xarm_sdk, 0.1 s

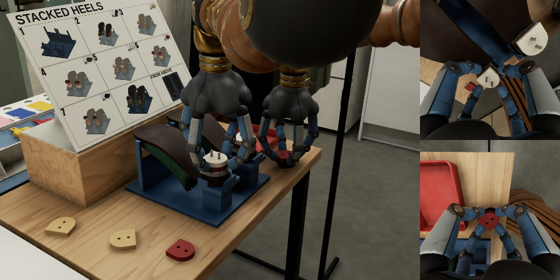R 359 -412 32, 0 0 -100, -64 77 0, 41, tips 0 -30 179, 29 1 179, 0 30 178, -31 0 179. L 420 -153 130, 0 0 -100, -9 -100 0, 57, tips 0 38 179, 40 0 179, 0 -39 179, -39 0 179. Camera 59 504 529, 45 -78 -44, -87 -49 -1
right.set_servo_cartesian([358.7, -412.5, 32.4, -179.8, 0.1, -140.0])
right.set_gripper_position(176)
right.move_thumb(0.0, -29.6, 178.5)
right.move_index(29.1, 0.5, 179.3)
right.move_middle(-0.2, 30.5, 178.3)
right.move_ring(-31.2, 0.4, 179.3)
left.set_servo_cartesian([419.7, -153.2, 129.9, 180.0, 0.0, -5.2])
left.set_gripper_position(249)
left.move_thumb(0.0, 38.1, 178.8)
left.move_index(39.7, 0.2, 178.5)
left.move_middle(0.1, -38.8, 178.9)
left.move_ring(-39.0, -0.1, 178.6)

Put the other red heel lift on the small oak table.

right.set_gripper_position(183)
right.move_thumb(0.0, -30.2, 178.4)
right.move_index(30.2, 0.4, 179.3)
right.move_middle(0.3, 30.7, 178.3)
right.move_ring(-32.2, 0.4, 179.4)
left.set_gripper_position(211)
left.move_thumb(0.0, 33.3, 178.8)
left.move_index(35.7, 0.2, 178.5)
left.move_middle(0.1, -33.5, 178.9)
left.move_ring(-35.1, -0.1, 178.6)
